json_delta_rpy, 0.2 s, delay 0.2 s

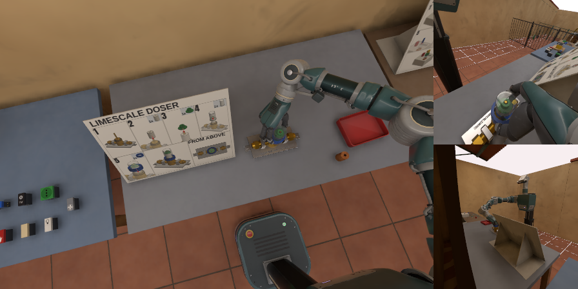R 515 -15 90, -38 -17 -91, -40 91 0, 49, tips 14 15 124, 24 79 126, 6 79 125, -10 42 56, -22 41 51. Base. Camera 329 243 832, 27 -6 -96, -25 -97 -1

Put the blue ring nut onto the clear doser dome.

{"arm": {"position": {"x": -1.0, "y": -0.8, "z": -1.1}, "grip": 0.36}}
